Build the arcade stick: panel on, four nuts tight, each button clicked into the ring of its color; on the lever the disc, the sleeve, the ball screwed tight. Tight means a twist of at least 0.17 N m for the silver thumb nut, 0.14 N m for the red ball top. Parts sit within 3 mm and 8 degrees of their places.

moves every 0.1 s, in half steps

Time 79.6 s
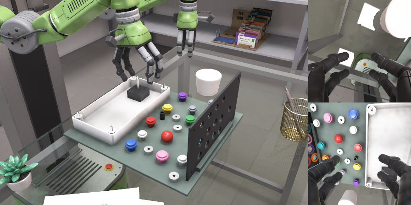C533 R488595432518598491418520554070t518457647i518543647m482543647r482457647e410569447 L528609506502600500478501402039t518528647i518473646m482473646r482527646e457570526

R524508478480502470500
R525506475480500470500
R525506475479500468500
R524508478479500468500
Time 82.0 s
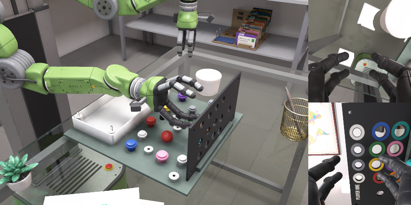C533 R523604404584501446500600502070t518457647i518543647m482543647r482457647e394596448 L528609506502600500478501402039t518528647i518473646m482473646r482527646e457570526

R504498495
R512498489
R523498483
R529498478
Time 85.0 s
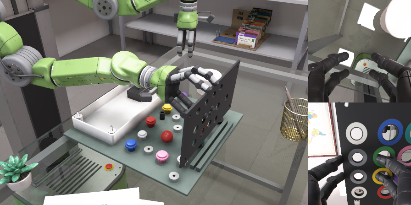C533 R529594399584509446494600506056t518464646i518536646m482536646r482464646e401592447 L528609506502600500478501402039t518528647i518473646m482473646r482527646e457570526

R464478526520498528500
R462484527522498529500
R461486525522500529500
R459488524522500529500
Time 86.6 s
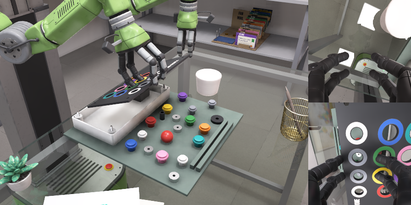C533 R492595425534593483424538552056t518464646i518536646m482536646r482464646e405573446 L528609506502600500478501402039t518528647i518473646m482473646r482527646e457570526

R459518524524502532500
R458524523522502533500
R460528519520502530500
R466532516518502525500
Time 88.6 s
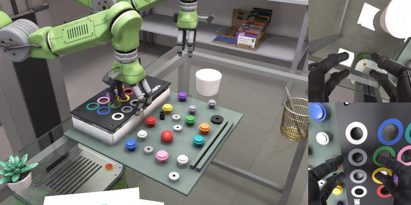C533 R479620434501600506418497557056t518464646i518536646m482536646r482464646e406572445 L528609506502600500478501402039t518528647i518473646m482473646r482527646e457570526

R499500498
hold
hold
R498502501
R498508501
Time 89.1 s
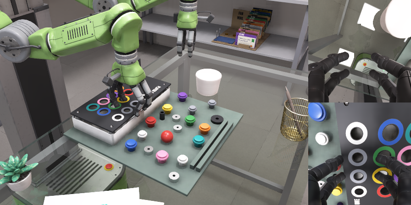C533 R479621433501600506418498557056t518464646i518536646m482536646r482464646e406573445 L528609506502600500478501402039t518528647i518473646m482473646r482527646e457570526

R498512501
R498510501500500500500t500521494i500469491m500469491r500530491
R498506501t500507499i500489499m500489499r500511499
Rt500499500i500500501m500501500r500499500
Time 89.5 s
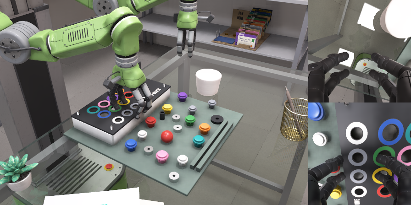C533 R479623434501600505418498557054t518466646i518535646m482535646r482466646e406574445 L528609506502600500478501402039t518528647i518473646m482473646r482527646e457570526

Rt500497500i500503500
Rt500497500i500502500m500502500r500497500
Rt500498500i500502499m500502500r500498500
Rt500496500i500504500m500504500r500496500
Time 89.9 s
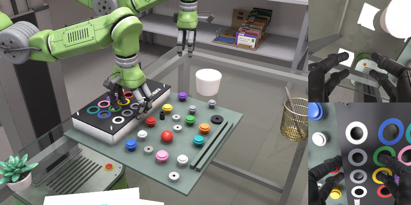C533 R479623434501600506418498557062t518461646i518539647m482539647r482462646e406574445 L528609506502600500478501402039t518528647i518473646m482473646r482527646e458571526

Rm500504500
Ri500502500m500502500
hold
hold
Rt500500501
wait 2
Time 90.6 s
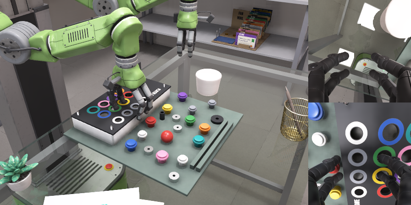C533 R479623434501600506418497557068t518458647i518542646m482542647r482459646e406574445 L528609506502600500478501402039t518528647i518473646m482473646r482527646e457570526

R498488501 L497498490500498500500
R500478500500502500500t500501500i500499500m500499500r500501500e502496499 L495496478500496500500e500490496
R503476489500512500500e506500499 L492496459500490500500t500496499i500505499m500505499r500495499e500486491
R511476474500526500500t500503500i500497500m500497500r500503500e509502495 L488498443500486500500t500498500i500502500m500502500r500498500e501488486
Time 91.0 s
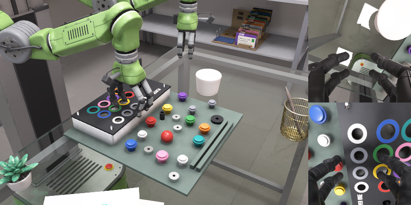C533 R480619432501600505422498562066t518459647i518541646m482542647r482459646e407573445 L527609499501600501483501401035t518526646i518474646m482474646r482525646e458569525

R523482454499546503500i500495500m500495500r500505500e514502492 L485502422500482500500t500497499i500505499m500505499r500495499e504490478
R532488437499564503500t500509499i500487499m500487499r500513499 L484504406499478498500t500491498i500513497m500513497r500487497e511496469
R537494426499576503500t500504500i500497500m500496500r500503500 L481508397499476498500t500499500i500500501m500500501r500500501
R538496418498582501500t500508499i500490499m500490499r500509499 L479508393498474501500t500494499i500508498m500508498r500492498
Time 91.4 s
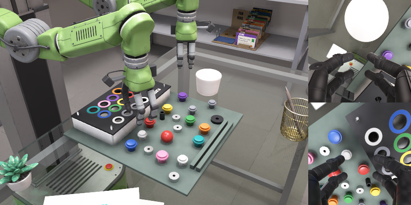C533 R488617418502600504462497592052t518465646i518533646m482533646r482467646e416570440 L524610478502600501500501400025t518521645i518481645m482481645r482519645e460568519

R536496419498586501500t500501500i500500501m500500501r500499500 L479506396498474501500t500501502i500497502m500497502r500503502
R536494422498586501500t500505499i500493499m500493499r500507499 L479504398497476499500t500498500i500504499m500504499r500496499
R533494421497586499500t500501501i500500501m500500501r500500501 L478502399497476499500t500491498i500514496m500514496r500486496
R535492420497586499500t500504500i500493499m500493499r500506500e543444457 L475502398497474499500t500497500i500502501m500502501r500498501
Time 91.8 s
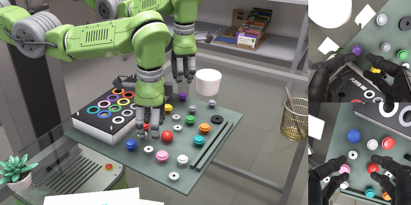C533 R497617401502600502526497596044t518469646i518529646m482529646r482471646e426563431 L520612455501600502519501402011t518515645i518489644m482489644r482511644e464569507

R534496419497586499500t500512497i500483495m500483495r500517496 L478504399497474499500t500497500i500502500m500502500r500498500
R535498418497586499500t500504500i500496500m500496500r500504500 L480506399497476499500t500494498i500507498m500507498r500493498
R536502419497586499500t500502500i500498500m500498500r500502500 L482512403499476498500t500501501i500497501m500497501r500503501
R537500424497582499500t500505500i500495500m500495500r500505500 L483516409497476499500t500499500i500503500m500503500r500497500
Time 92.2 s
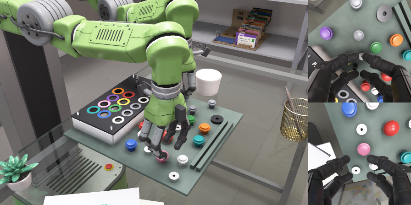C533 R507617383501600500580499561030t518476646i518521645m482521645r482478645e437551420 L516614433501600502537502407008t518513645i518490644m482490644r482510644e468567494

R530502437497570499500t500499501i500502501m500502501r500499501e542468455 L485518422497480499500t500503502i500495503m500495503r500505503e507496471
R523500449496558497500t500503500i500496500m500496500r500505500 L488516439497484499500t500499500i500502500m500502500r500498500
R514502467496540497500t500499501i500504502m500504502r500496502 L493512461498490501500t500493497i500510496m500510496r500490496
R508498482497522499500i500503501m500503501r500497501 L498508479497494499500t500500501i500500501m500500501r500500501
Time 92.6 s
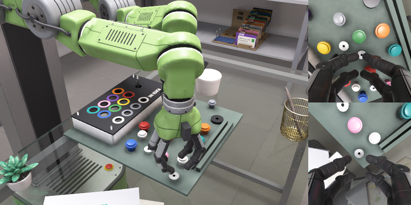C533 R512618372501600499596499526026t518478646i518520646m482520646r482480646e445543411 L514618421501600502547501412001t518510644i518493644m482493644r482507644e470564484

R502502495497510499500e508502494 Li500495502m500495502r500505502e503500496
L501500502
hold
L499498503
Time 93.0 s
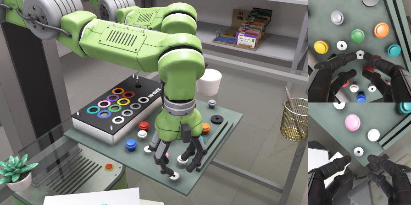C533 R512618371502600498597499524029t518478647i518522646m482522647r482478647e445544411 L514618420501600501547501412011t518514647i518487646m482487646r482513646e470565484

hold
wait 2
R497496506 L500498504
hold
hold
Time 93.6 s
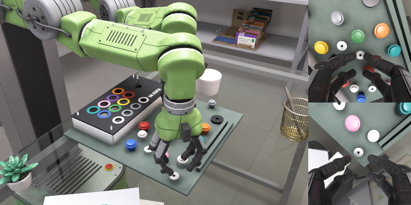C533 R512618372502600498597499524029t518478647i518522646m482522647r482478647e445544411 L514618420501600501547500412011t518514647i518486646m482486646r482514646e470565484

hold
R496506502 L499510503
R496514500 L501524502
R495524498 L500544500
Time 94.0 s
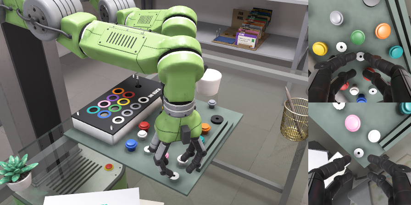C533 R512620372502600498597499524029t518478647i518522646m482522647r482478647e445545411 L515621420501600501547501412011t518514647i518486646m482486646r482514646e470566484

R495534498 L499556498
R496540500 L497548499
R496542502 L498528501
R495532503 L496512502
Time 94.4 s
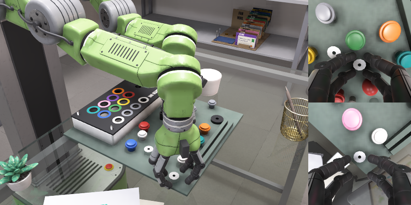C533 R512629371501600498597499524029t518478647i518522646m482522647r482478647e446546410 L515631420501600502547501412012t518514647i518486646m482486646r482514646e470568484

R496518505
R496508505 L497502504
hold
hold
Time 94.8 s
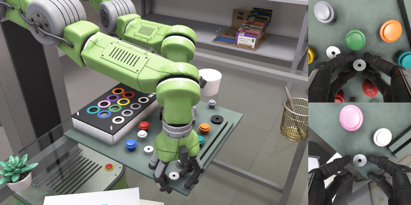C533 R512631371502600498597499524028t518478646i518522646m482522646r482478647e447547410 L514631420501600501547500412011t518514647i518486646m482487646r482514646e470568484

Rt500505500i500496500m500496500r500505500 Lt500495500i500504500m500504500r500495500
hold
Rt500505500i500496500m500495500r500505500 Lt500495500i500505500m500505500r500495500
Rt500505500i500496500m500495500r500505500 Lt500495500i500505500m500505500r500495500
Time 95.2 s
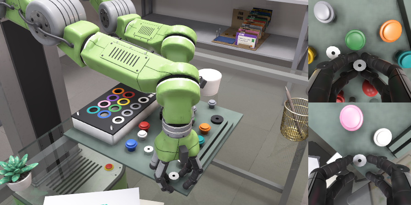C533 R512631371502600498597499524022t518482647i518520647m482518646r482483647e447547410 L514631420501600501547500412003t518509647i518490646m482491646r482509647e470568484

Rt500500499i500501500m500496500r500505500 Lt500495500i500505500m500505500r500495500
Rt500499500m500495500r500505500 Li500505500m500505500
Rm500495500r500505500 Lt500490495i500514493m500514493r500486493
Rr500505500 Lt500480488i500529483m500528483r500471483
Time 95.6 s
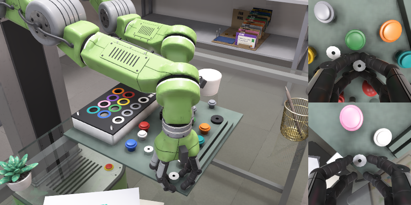C533 R512631371502600498597499524023t518481647i518521646m482513646r482488647e447547410 L514631420501600501547500412000t518505646i518494646m482494646r482506646e470568484

Rm500495500r500505500 Lt500472482i500538472m500538472r500462472
R496496502m500495500r500505500 L499498503t500475484i500534475m500534475r500465475
R496490502m500495500r500505500 L501490502
R496480505500498500500m500495500r500504500 L498480505500496500500
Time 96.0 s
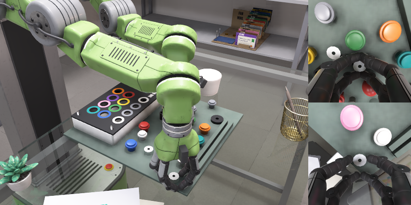C533 R512630371502600498597499524024t518481647i518521646m482508647r482493647e447547410 L515630420501600501548501412000t519503646i518497645m482497645r482504646e470568484

R492468506500494500500t500506498i500493498m500493497r500508497 L495472512500488500500i500534476m500533476r500465474
R483464518500480500500t500517493i500477491m500479488r500522487 L489466522500472500500
R468464533500462500500t500505500i500496500m500497499r500502499 L482466534500450500500
R453466548500444500500t500500502i500500502r500501500e448552539 L477466546500430500500
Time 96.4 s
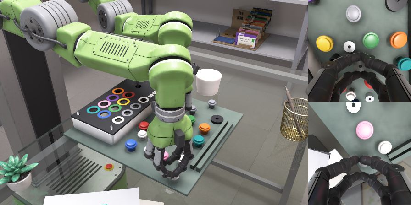C533 R507623376503600498590499544003t518491644i518509643m482507646r482494647e441551414 L512624425501600501571500429000t519504646i518497645m482498644r482505646e467570488

R442466558500430500500t500498503i500504504 L476464556501416502500e480524535
R438472562501424502500t500502501i500499502m500497500 L472466558501410502500r500463473e482528534
R436478563502422504500t500504501i500497501 L471474556501408502500
R435482562501420502500t500504500i500496500 L473476555503406501500r500462472
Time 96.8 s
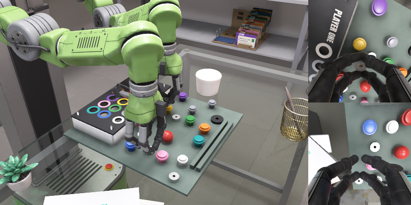C533 R492617389504600499552499586003t518492647i518511647m482507648r482493647e426562425 L506617438500600501599500489000t519505647i518497645m482498644r482506647e462576497

R434486560501418502500t500505500i500495500 L473480560504406503500
R433488561502418504500i500495500 L473478560501406502500
R435492562502420504500i500495500 L474478557501406502500
R436494563501420502500t500511494i500484492m500482491r500518491 L473480555501406502500
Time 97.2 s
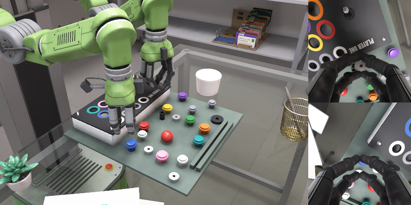C533 R477614402503600501493499600000t518494647i518507647m482506648r482493648e412569434 L501612451499600500582501557000t519505647i518497645m482498644r482506647e456578506

R435492564501418502500t500518490i500474485m500472484r500528484 L471480556501406502500
R433492565501418502500t500524485i500467477m500465476r500536476 L470482559503404501500
R433496570501418502500t500526482i500464473m500462471r500539471 L472486558503404501500
R435498569502418504500t500526483i500464474m500462472 L474490557501406502500
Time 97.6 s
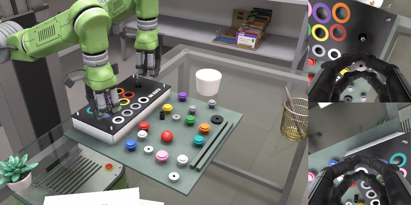C533 R462613416502600502437500577000t518497646i518506646m482504647r482495647e396573443 L494608463499600499524501597000t519505647i518497645m482498644r482506647e448574517

R435500566500418504500r500538472 L472492558501406502500
R438500562501420502500 L472494558501406502500
R439504564501422502500 L470498559501406502500
R443504560501428502500e464508513 L468502560501408502500e456476553
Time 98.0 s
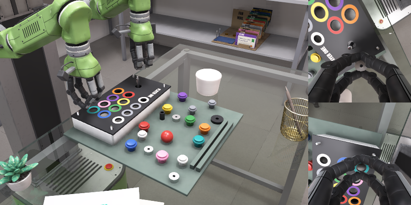C533 R448613429500600502404500529000t518497646i518506646m482504647r482495647e381575450 L487607476499600498454501589000t519505647i518497645m482498644r482506647e440573527

R451504549502440504500 L470506559501408502500e455478551
R462504534501456502500 L473512551501416502500e463502540
R475506520501472502500 L478520539502432499500
R488502511503484501500 L486524528502454499500
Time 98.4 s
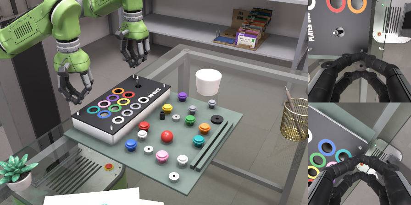C533 R441613435499600502400499500000t518497646i518506646m482504647r482495647e373578452 L482611486500600498413501550000t519505647i518497645m482498644r482506647e431573537

R496502505 L492524515501476502500
L498516505501492502500
L501506502
hold
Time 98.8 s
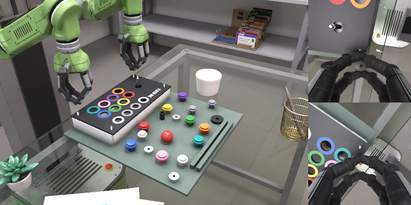C533 R441614435499600503400499498000t518497646i518506646m482504647r482495647e373578452 L481613487500600498410501544000t519505647i518497645m482498644r482506647e430576538

hold
hold
L498500501
R500500500
R500502500
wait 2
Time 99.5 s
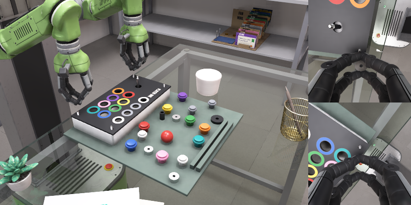C533 R441614435499600503400499498000t518497646i518506646m482504647r482495647e373578452 L481614487500600498410500544000t519505647i518497645m482498644r482506647e430576538

R500498500
hold
R503498496 L498502496
R509496491 L496506488
R523496479500502500500t500520488i500471481m500469479r500532479 L492510481
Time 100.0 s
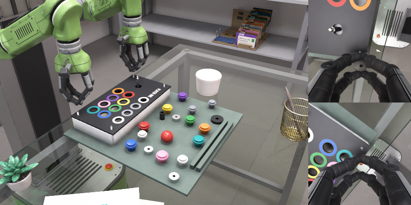C533 R443613433499600503400499499000t518497646i518506646m482504647r482495647e374578452 L481615486500600498410501544000t519505647i518497645m482498644r482506647e430576538

R539500463500504500500t500524485i500466476m500464474r500536474e544492490 L492514477
R556500448500504500500t500522487i500468479m500467477r500534477e559486482 L495514482
R567498435499506498500t500511493i500481489m500481488r500520488 L497514495
R575498428497506499500t500498499i500498498m500499497r500502497 L498510501
